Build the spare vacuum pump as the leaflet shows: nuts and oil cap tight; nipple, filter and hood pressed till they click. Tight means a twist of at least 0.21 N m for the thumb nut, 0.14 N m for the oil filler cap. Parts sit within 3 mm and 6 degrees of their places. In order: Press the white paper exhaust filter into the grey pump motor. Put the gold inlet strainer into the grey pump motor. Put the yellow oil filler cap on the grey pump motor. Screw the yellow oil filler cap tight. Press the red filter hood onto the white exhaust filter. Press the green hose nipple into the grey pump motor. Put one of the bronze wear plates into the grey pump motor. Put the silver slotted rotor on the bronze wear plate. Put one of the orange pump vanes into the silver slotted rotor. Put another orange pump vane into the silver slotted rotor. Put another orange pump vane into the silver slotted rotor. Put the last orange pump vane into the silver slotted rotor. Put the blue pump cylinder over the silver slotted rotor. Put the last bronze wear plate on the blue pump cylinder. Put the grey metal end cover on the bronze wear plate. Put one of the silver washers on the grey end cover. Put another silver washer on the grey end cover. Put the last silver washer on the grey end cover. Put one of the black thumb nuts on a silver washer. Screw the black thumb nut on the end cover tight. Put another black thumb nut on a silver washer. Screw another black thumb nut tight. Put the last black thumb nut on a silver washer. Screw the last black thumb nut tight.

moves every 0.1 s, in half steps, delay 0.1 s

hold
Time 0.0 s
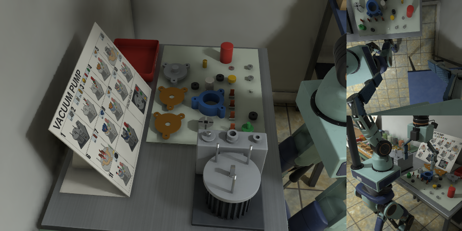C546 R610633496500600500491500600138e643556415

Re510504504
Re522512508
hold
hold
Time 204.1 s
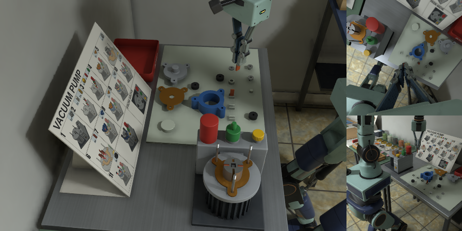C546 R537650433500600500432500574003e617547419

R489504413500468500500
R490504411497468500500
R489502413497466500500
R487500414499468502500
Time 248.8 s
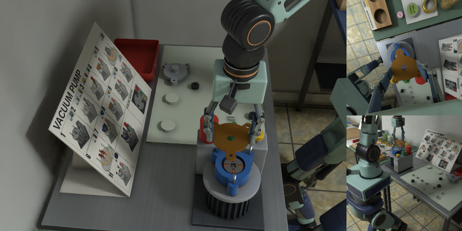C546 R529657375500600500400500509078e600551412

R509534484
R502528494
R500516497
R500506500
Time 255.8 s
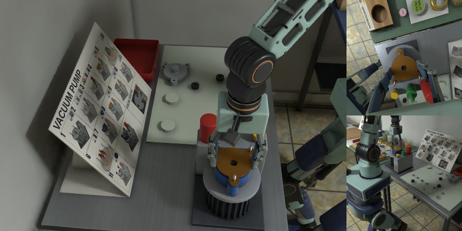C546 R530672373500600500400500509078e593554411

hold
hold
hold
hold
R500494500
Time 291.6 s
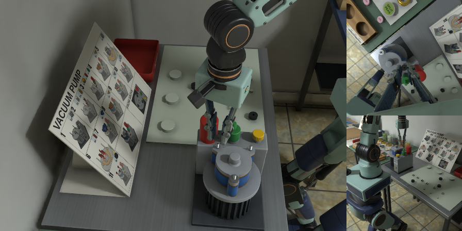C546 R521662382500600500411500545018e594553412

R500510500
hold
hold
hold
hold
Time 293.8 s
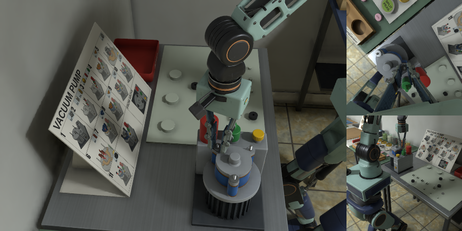C546 R521668382500600500411500545018e592554411

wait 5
R500502500
hold
hold
R499504502
R499502502
hold
hold
hold
hold
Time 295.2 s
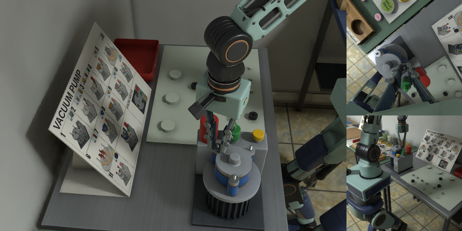C546 R521668382500600500411500545018e591554411

R500502500
hold
R500502500
hold
R500502500
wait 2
R500502500500500500515
R500502500500500500510
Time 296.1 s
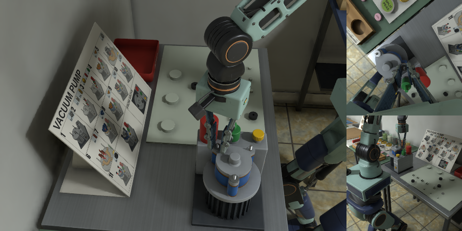C546 R521668382501600500411500545018e591554411

hold
hold
hold
hold
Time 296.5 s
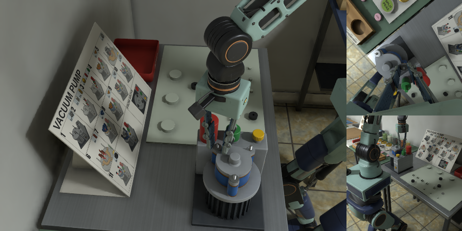C546 R521668382500600500411500545027e591554411

R500494500
R500484500
R500470500
R503460503
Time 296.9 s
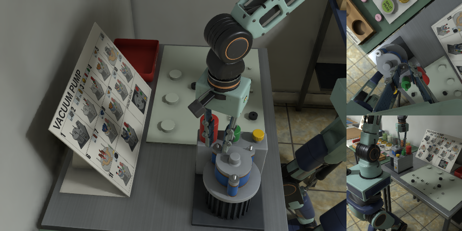C546 R521665382501600500411501545028e593554412

R506450511
R511448523
R523460547
R533480566
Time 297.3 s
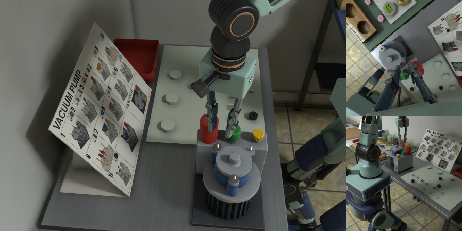C546 R524655388500600500411500545028e601551414

R538496575
R541504578
R541504578
R539504580
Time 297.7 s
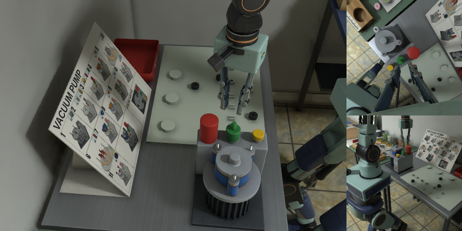C546 R531655403500600499411500545028e609549416

R541504581
R539506580
R537508583
R531510583
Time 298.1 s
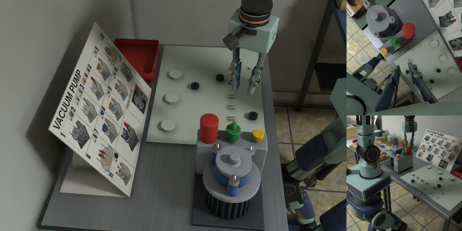C546 R541656423500600499411500545028e619547418

R524516585
R518524585
R508530584
R503534585
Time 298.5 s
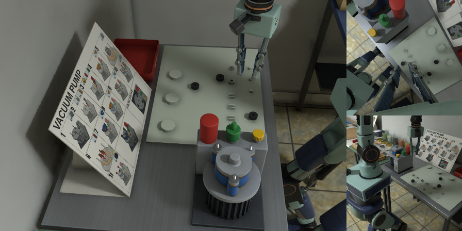C546 R545661441500600499411501545028e618547421

R500536585
R501534584
R500534585
R500532582502500501505
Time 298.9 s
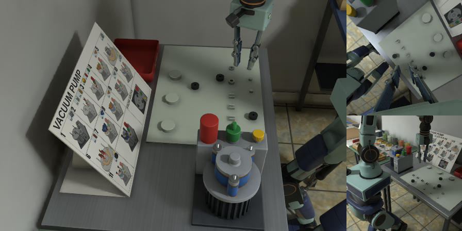C546 R545669460501600499411501545028e608549426

R500532582
R501532584
R501532581503500500497
R503532582
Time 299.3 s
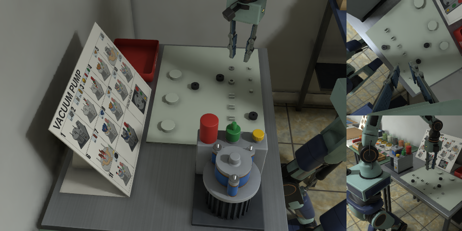C546 R545676478501600499411501545033e599553434

R500534582
R501534581
R501540581
R504546575
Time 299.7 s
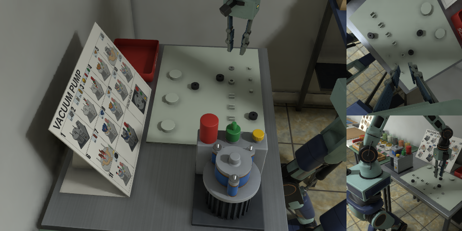C546 R546684496501600499411501545029e591559445

R505560558
R503572540
R500576518
R499572504
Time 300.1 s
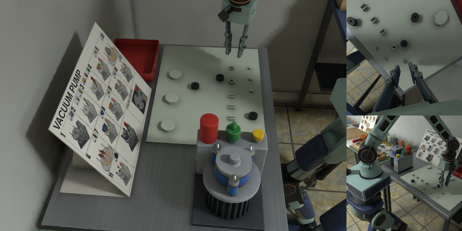C546 R546699505501600499411501545029e584568456

R498560499
R498546499
R498530499
R500518500
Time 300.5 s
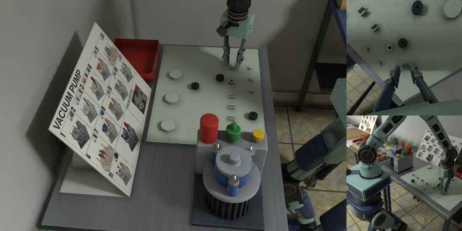C546 R546709505501600500411501545029e580573460

R500508500
hold
hold
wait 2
R500500500500500500496
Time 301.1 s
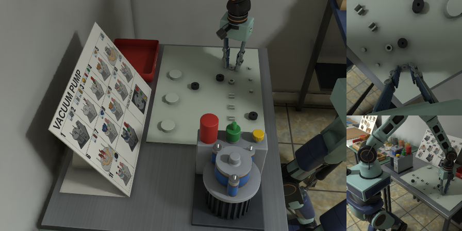C546 R546710505501600500411500545029e580573460

hold
R499502502
hold
R500502500
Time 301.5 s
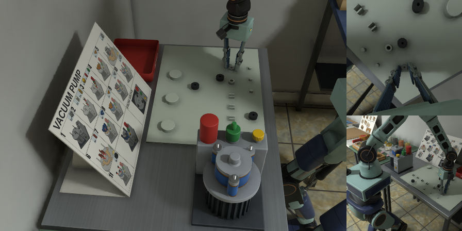C546 R546711505501600500411501545025e580573460

R500502500
hold
R499502502
R500502500
hold
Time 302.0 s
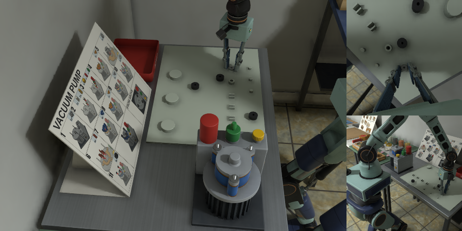C546 R546711506501600500411500545025e579574461

hold
R500500500500500500474
hold
hold
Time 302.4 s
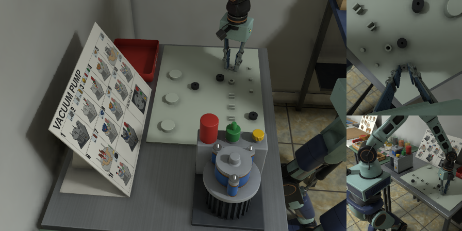C546 R546711506501600500411500545018e579574461

hold
hold
hold
R500494500
R500484500
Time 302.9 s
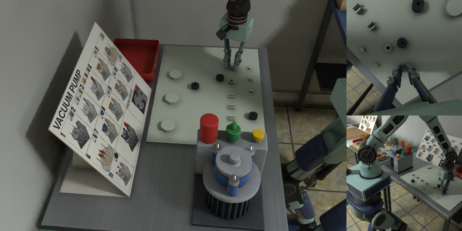C546 R546711506501600500411500545018e579574461

R500470500
R501460498
R501448493
R499436483
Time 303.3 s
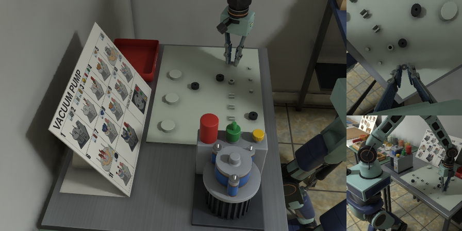C546 R546702505500600500411500545018e583569457

R498436463
R498438445
R497444431
R498454424
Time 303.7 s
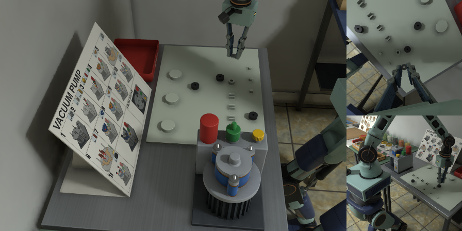C546 R545688494500600501411500545018e590560446

R495454421
R493452420
R495452424
R495454424
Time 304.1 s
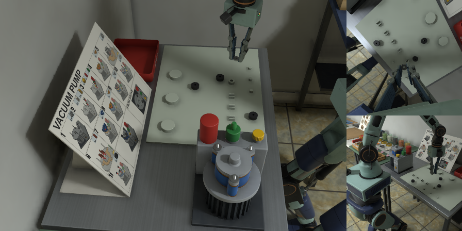C546 R544678477500600501411500545018e598553434

R496456422
R499456422
R498456424
R499456422
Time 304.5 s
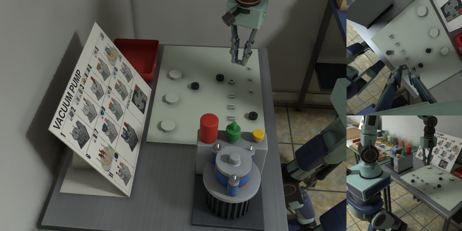C546 R544668460500600501411500545018e608549426

R498456421
R496454419
R495456418
R493460417
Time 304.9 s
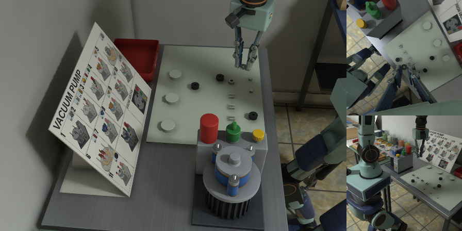C546 R543658442500600501411500545018e618547420

R493468417
R495476418
R494484415
R496492414
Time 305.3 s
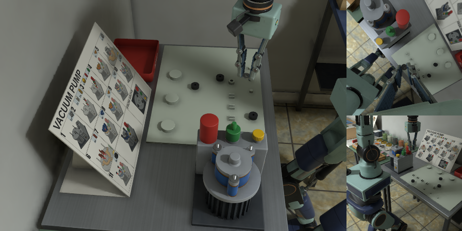C546 R542653424501600501411500545018e622547418

R495498411
R494502413
R494502413
R497502412
